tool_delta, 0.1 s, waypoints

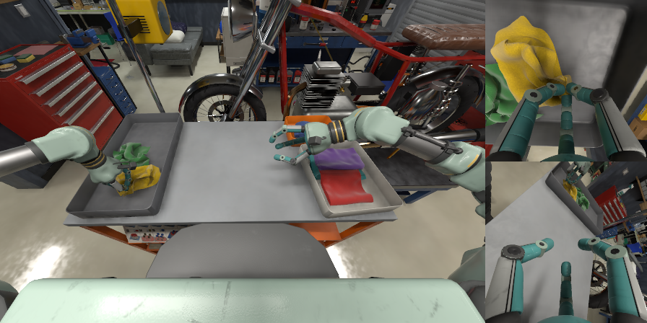R 110 376 348, -85 50 13, -3 -30 95, 44, tips 0 -31 146, 26 15 146, -26 15 146. L -447 542 303, 0 100 0, 59 0 -81, 3, tips 0 9 147, 6 -7 146, -10 -5 147. Base. Head 0 52. Camera 1486, 0 79 61, 100 0 0

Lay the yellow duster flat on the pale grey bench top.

R500500500500500500501t500500500i500500500m500500500 L503493480500500500497t500496498i497505498m506502497 B500501500 E500500
